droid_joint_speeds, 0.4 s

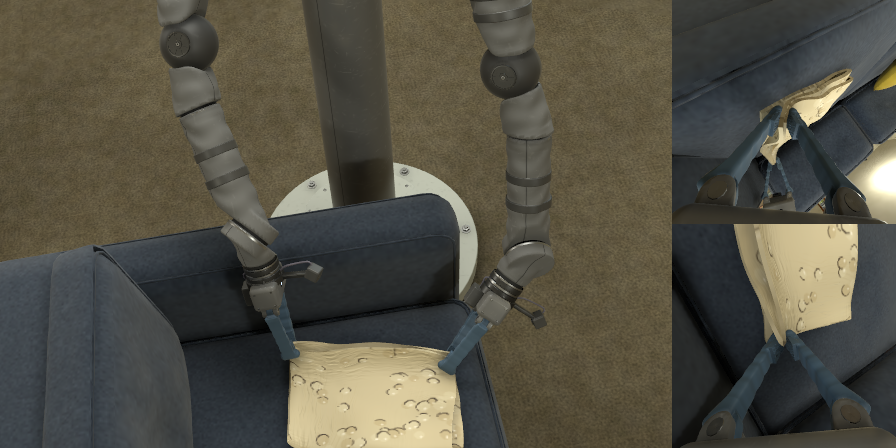R joints 41 -5 -90 25 64 -25 -57, 568 28 492, 36 29 -89, 88 22 43, 3. L joints 28 22 -97 15 25 44 -33, 516 310 460, 65 -44 -62, 74 19 65, 5. Camera 1407 499 2091, -56 -23 -79, -27 96 -9

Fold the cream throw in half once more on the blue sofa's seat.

[0.00, 0.00, 0.00, 0.01, -0.01, 0.00, 0.01, 1.00, 0.00, 0.01, 0.00, 0.01, 0.00, -0.01, 0.00, 1.00]
